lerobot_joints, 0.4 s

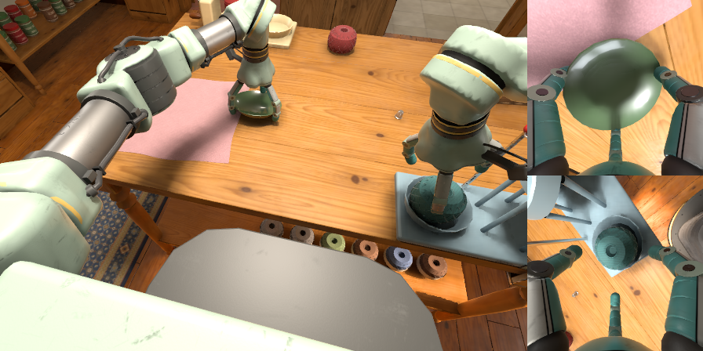R joints 104 37 -103 125 -138 127 112, 425 -229 938, 13 -37 -92, -30 87 -39, 104, tips 0 -60 147, 52 30 146, -52 30 147. L joints 78 16 -75 50 -142 109 -3, 654 170 826, 3 0 -100, 100 0 3, 118, tips 0 68 148, 59 -33 147, -57 -31 148. Torso joints 310. Camera 93 16 1333, 55 13 -83, 23 -97 0
{"right_j1.pos": 103.6, "right_j2.pos": 36.8, "right_j3.pos": -102.8, "right_j4.pos": 124.6, "right_j5.pos": -137.6, "right_j6.pos": 126.8, "right_j7.pos": 111.7, "right_grip.pos": 73, "right_thumb_x.pos": 0.0, "right_thumb_y.pos": -60.0, "right_thumb_z.pos": 146.9, "right_index_x.pos": 52.1, "right_index_y.pos": 30.2, "right_index_z.pos": 146.4, "right_middle_x.pos": -52.1, "right_middle_y.pos": 30.4, "right_middle_z.pos": 146.6, "left_j1.pos": 77.9, "left_j2.pos": 16.3, "left_j3.pos": -74.9, "left_j4.pos": 49.5, "left_j5.pos": -142.5, "left_j6.pos": 109.3, "left_j7.pos": -3.3, "left_grip.pos": 83, "left_thumb_x.pos": 0.0, "left_thumb_y.pos": 68.4, "left_thumb_z.pos": 147.7, "left_index_x.pos": 59.2, "left_index_y.pos": -33.2, "left_index_z.pos": 147.5, "left_middle_x.pos": -57.3, "left_middle_y.pos": -31.4, "left_middle_z.pos": 147.9, "t1.pos": 310.1}

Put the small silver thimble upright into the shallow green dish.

{"right_j1.pos": 103.7, "right_j2.pos": 36.8, "right_j3.pos": -102.8, "right_j4.pos": 124.7, "right_j5.pos": -137.5, "right_j6.pos": 126.9, "right_j7.pos": 111.8, "right_grip.pos": 73, "right_thumb_x.pos": 0.0, "right_thumb_y.pos": -60.9, "right_thumb_z.pos": 146.8, "right_index_x.pos": 52.2, "right_index_y.pos": 30.3, "right_index_z.pos": 146.5, "right_middle_x.pos": -51.8, "right_middle_y.pos": 30.2, "right_middle_z.pos": 146.6, "left_j1.pos": 78.9, "left_j2.pos": 15.7, "left_j3.pos": -75.6, "left_j4.pos": 48.1, "left_j5.pos": -141.6, "left_j6.pos": 110.7, "left_j7.pos": -5.2, "left_grip.pos": 94, "left_thumb_x.pos": 0.0, "left_thumb_y.pos": 78.5, "left_thumb_z.pos": 147.7, "left_index_x.pos": 67.2, "left_index_y.pos": -38.6, "left_index_z.pos": 147.4, "left_middle_x.pos": -67.0, "left_middle_y.pos": -39.0, "left_middle_z.pos": 147.9, "t1.pos": 310.0}
